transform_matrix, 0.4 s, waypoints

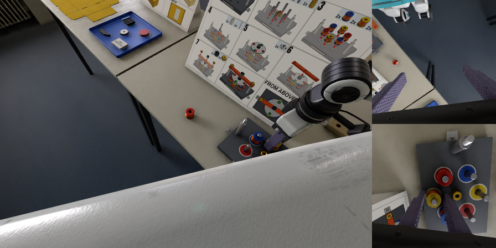R 273 -329 38, 0 0 -100, -26 96 0, 41. L 397 190 482, 0 0 -100, 0 100 0, 128. Base. Head -14 60. Camera 135 -15 511, 49 -12 -87, -24 -97 0
right matrix: -0.965 -0.263 0.000 0.273 -0.263 0.965 0.000 -0.329 0.000 0.000 -1.000 0.038; gripper: 0.041
left matrix: -1.000 -0.002 0.001 0.397 -0.002 1.000 -0.001 0.190 -0.001 -0.001 -1.000 0.482; gripper: 0.128
base: 0.000 0.000 0.000
head: -0.237 1.047

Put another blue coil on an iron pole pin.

right matrix: -0.965 -0.263 0.001 0.273 -0.263 0.965 0.002 -0.332 -0.002 0.002 -1.000 0.062
left matrix: -1.000 -0.002 0.000 0.397 -0.002 1.000 -0.001 0.190 0.000 -0.001 -1.000 0.482
head: -0.228 1.041
